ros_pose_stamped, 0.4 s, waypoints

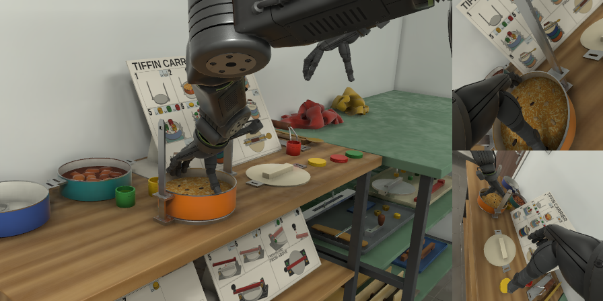R 358 -409 242, 0 0 -100, 93 36 0, 81, tips 13 -10 103, 18 89 104, 3 89 105, -11 90 102, -24 88 86. L 533 -100 48, -3 -7 -100, -88 47 -1, 81, tips 7 25 94, 18 -108 91, 3 -107 94, -10 -109 89, -24 -100 76. Base. Camera 136 754 414, 36 -89 -29, -92 -39 3
right_pose: {position: {x: 0.3578, y: -0.4089, z: 0.2418}, orientation: {x: 0.565, y: 0.825, z: -0.001, w: 0.001}}
right_gripper: {position: 0.0806}
right_thumb: {thumb_x: 0.0126, thumb_y: -0.0103, thumb_z: 0.1033}
right_index: {index_x: 0.0178, index_y: 0.0890, index_z: 0.1043}
right_middle: {middle_x: 0.0033, middle_y: 0.0895, middle_z: 0.1053}
right_ring: {ring_x: -0.0106, ring_y: 0.0899, ring_z: 0.1022}
right_little: {little_x: -0.0237, little_y: 0.0878, little_z: 0.0858}
left_pose: {position: {x: 0.5328, y: -0.1003, z: 0.0484}, orientation: {x: 0.513, y: -0.858, z: 0.024, w: 0.032}}
left_gripper: {position: 0.0806}
left_thumb: {thumb_x: 0.0065, thumb_y: 0.0247, thumb_z: 0.0942}
left_index: {index_x: 0.0184, index_y: -0.1085, index_z: 0.0907}
left_middle: {middle_x: 0.0029, middle_y: -0.1074, middle_z: 0.0936}
left_ring: {ring_x: -0.0098, ring_y: -0.1091, ring_z: 0.0893}
left_little: {little_x: -0.0244, little_y: -0.1000, little_z: 0.0759}
base: {forward: 0.0000, left: 0.0000, turn_left: 0.000}

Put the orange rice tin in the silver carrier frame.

right_pose: {position: {x: 0.3578, y: -0.4089, z: 0.2418}, orientation: {x: 0.571, y: 0.821, z: 0.000, w: -0.002}}
left_pose: {position: {x: 0.5324, y: -0.0999, z: 0.0494}, orientation: {x: 0.519, y: -0.854, z: 0.024, w: 0.035}}
left_thumb: {thumb_x: 0.0127, thumb_y: 0.0246, thumb_z: 0.0951}
left_index: {index_x: 0.0182, index_y: -0.1011, index_z: 0.0971}
left_middle: {middle_x: 0.0029, middle_y: -0.1024, middle_z: 0.0976}
left_ring: {ring_x: -0.0106, ring_y: -0.1021, ring_z: 0.0944}
left_little: {little_x: -0.0233, little_y: -0.0986, little_z: 0.0769}
